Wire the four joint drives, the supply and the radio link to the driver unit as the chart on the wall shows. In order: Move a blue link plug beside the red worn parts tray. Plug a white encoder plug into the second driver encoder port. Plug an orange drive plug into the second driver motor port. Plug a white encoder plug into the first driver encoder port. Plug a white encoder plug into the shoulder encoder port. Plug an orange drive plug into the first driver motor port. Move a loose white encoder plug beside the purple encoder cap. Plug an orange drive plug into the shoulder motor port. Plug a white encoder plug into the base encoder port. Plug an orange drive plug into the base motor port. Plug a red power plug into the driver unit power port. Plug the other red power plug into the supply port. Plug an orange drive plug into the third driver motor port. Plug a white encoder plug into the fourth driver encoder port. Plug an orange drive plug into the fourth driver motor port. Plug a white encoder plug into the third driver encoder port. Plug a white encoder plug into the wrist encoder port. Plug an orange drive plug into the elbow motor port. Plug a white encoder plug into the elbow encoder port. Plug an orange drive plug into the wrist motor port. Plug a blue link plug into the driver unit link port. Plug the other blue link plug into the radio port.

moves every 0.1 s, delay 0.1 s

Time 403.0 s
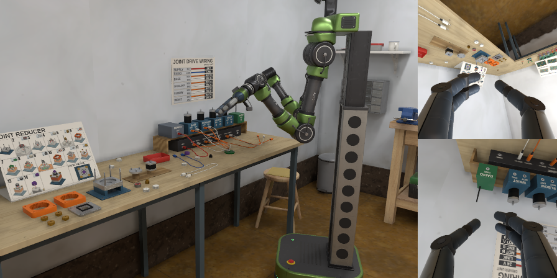C514 R577567899444559557444524421024t500479646i512520646m488520646e648598815 L514567660423560478510477403025t500521645i512479646m488480646e616598698

B500512495
B500519492
B501525490
B501531488
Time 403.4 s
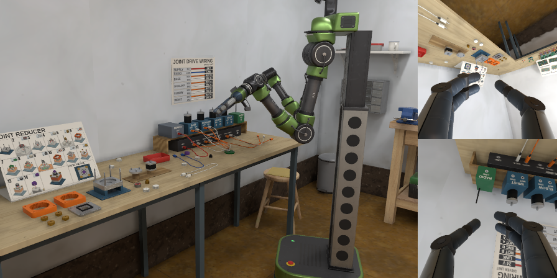C514 R578567896445559558443523422024t500479646i512520646m488520646e648598811 L511567657423560479508476403025t500521645i512479646m488480646e615598694

B501536486
B501541483
B501546481
B501551479
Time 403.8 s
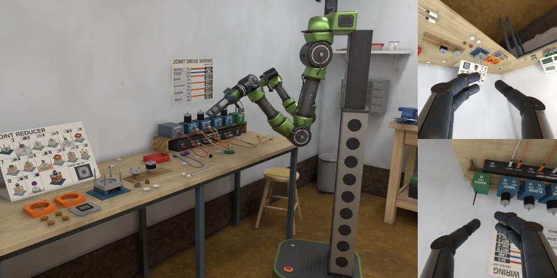C514 R580567883447559561439523424024t500479646i512520646m488520646e646598797 L502567648422560483503477403025t500521645i512479646m488480646e608598681

B502555478
B502559476
B502562475
B502565474
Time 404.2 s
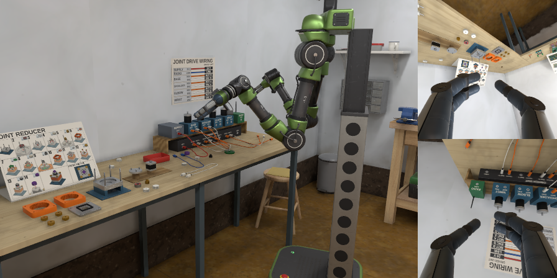C514 R582567868451559564435523428024t500479646i512520646m488520646e642598775 L490567638421560488498477403025t500521645i512479646m488480646e596598663

B502567473
B502569472
B503570471
B503570471
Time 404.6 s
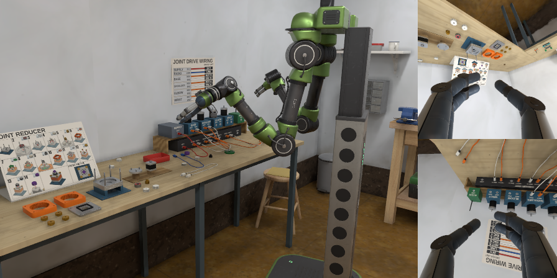C514 R584567843457559568428524435024t500479646i512520646m488520646e636598749 L470567623420560495488477403025t500521645i512479646m488480646e581598641

B503570472
B502569472
B502568472
B502566473
